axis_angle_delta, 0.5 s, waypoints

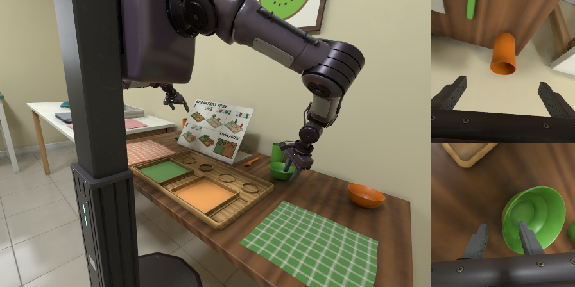R 484 -333 48, 17 28 -95, 51 80 33, 46. L 593 503 181, 62 16 -77, -25 97 -1, 110. Base. Camera -315 -597 415, 73 61 -31, 66 -75 7

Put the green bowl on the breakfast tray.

right position: 0.1 0.3 -0.8; rotation: -0.24 -0.46 -0.86 0.1
left position: 0.0 0.0 0.0
base: 0.0 0.0 0.0
